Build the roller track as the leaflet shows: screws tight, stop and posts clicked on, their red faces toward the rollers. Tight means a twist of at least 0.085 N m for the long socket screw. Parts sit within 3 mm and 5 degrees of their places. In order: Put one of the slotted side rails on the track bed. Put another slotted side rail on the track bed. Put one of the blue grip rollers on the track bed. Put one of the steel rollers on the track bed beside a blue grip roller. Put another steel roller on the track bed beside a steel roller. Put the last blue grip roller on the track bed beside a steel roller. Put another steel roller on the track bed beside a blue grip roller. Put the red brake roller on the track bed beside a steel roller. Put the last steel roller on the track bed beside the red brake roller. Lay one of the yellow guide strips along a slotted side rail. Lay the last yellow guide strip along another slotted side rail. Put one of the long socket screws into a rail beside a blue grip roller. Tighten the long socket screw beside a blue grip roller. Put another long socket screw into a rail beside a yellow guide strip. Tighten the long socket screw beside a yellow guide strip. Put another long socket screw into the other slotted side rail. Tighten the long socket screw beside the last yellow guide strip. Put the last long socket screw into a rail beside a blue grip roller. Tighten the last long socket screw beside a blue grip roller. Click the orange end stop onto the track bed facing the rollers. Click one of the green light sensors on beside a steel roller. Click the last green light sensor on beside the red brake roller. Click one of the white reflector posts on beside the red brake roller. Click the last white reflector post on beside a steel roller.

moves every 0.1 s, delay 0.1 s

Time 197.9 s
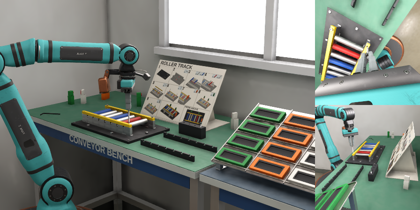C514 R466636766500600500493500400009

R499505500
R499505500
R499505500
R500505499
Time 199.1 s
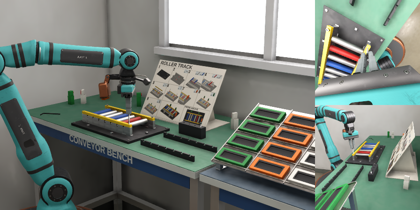C514 R466642766500600500493500400009

hold
hold
R499508500
R499517500
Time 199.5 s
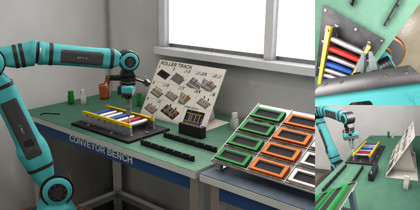C514 R466642766500600500493500400009

R499523500
R499522500
R499517499
R499512499
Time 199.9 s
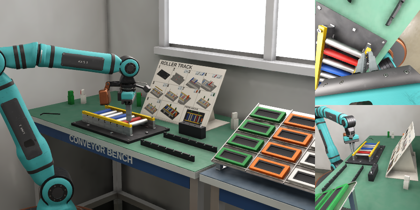C514 R466650766500600500493500400009

hold
R500502500
hold
hold
R500500499500522499500
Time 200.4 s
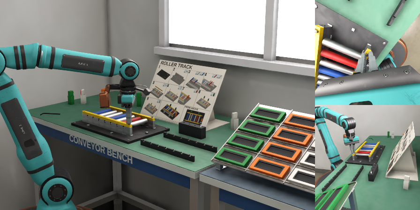C514 R466652766500600501493500400009

R500499499500545500500
R500499499500563500500
R500499499500568500500
R500499499500569500500
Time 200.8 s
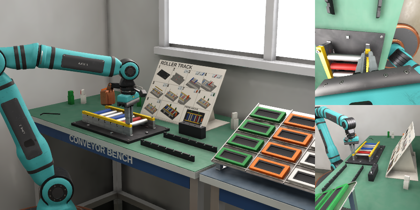C514 R466652766500600500446500416009

R500499499500570500500
R500499499500570500500
R500499499500570500500
R500499499500570500500
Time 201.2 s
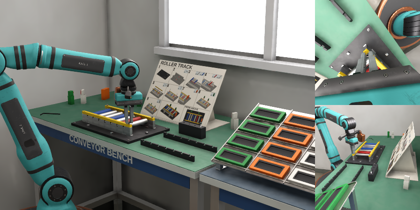C514 R466652766500600500401500483009

R500499499500570500500
R500499499500570500500
R500499499499570500500
R500499499499570500500
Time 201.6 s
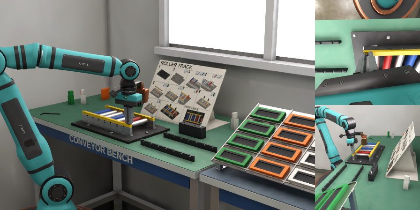C514 R466652766500600501421499562009

R499499499499570500500
R499499499500570499500
R499499499500569499500
R499499499499569500500
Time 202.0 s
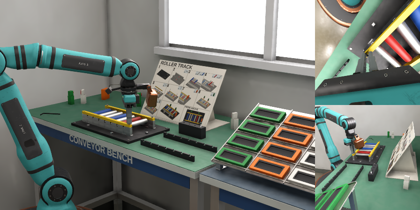C514 R466652766500600501493499600009

R499499499499569500500
R499499499500570500500
R499499500500569500500
R499499500500569501500
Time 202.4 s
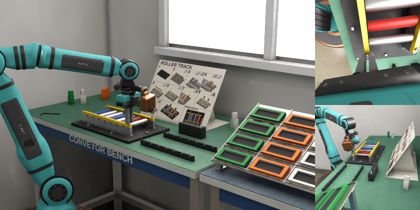C514 R466652766500600500561499579009

R499499500500569501500
R500499500500570501500
R500499500500570501500
R500499500500569501500
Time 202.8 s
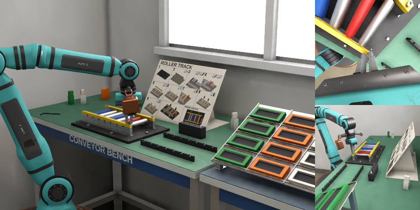C514 R466652766500600500600500498009

R500499500500569500500
R500499500500569500510
R500499500500556500508
R500499500500533500500
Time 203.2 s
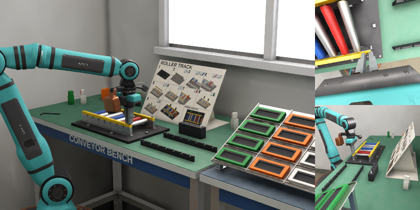C514 R466652766500600500566500425019

hold
hold
R499499499501486500500
R499498499501463500500
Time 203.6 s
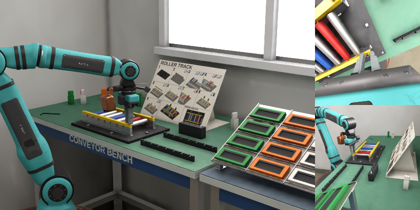C514 R466652766500600500551500414017

R499498499500443500500
R499498500500433500500
R500499500500431500500
R500499500500430500500
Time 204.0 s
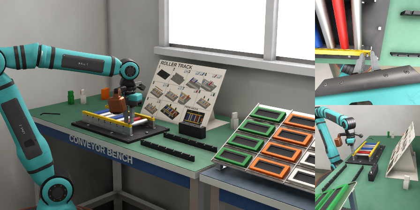C514 R466652766500600500592500462017

R500499500500430499500
R499499500500431499500
R499499499500431499500
R499499499500431500500
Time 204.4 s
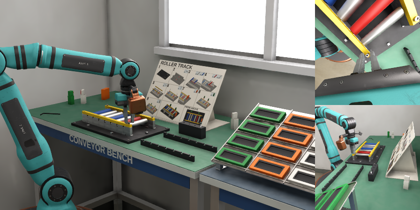C514 R466652766500600500591500542017

R499499499500431500500
R499499500500431500500
R499499500500431499500
R499499500500430499500
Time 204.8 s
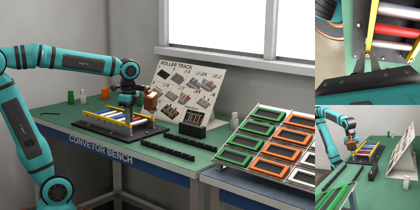C514 R466652766500600500530500595017

R499499499501430500500
R500499499500430500500
R500499500500431500500
R500499500500431500500
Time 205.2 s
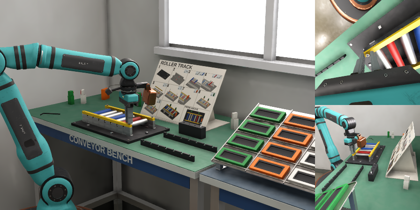C514 R466652766500600500449500586017

R499500500500431500500
R499500499500431500500
R499499499500431500500
R499499499500431500500
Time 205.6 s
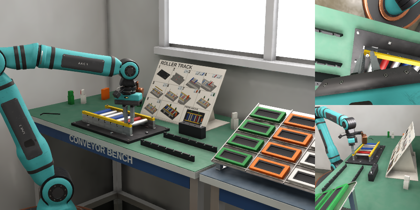C514 R466652766501600500402501521017

R500499500500431501500
R500499500500430501500
R500499500500430501500
R499499500500431500500
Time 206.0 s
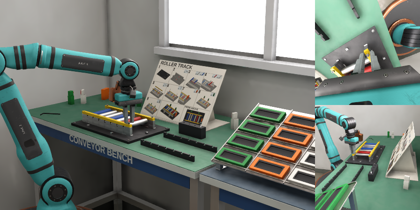C514 R466652766500600500419500442017

R499500500500431500500
R499499500500431500483
R500499499500445500500
R500499499500467500500
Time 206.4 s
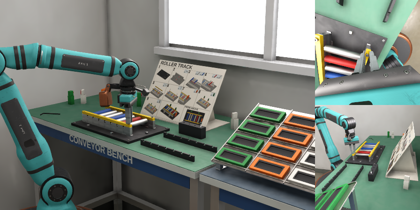C514 R466652766500600500487500401009

hold
hold
hold
R500499499500505500500
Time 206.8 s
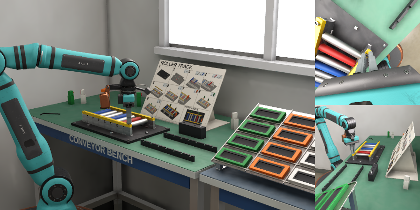C514 R466652766500600500507500400009

R500499499500524500500
R500499499500546500500
R500499499500563500500
R500499499500569500500
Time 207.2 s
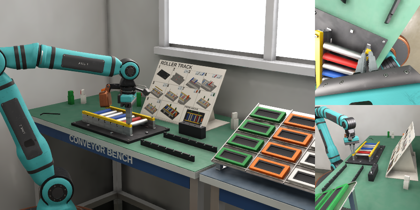C514 R466652766500600500475500403009

R500499499500570500500
R500499499500570500500
R500499499500570500500
R500499499500571500500
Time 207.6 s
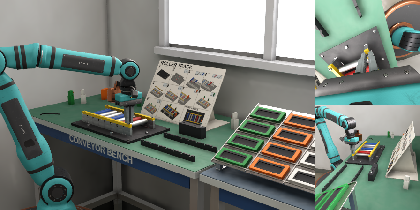C514 R466652766500600500412500452009

R500499499499571500500
R500499499499571500500
R500499499499570499500
R500499499500570499500
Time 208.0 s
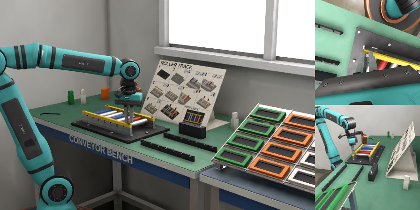C514 R466652766499600500406499533009

R500499499500570499500
R500499499500570499500
R500499499500570500500
R500499499500570500500
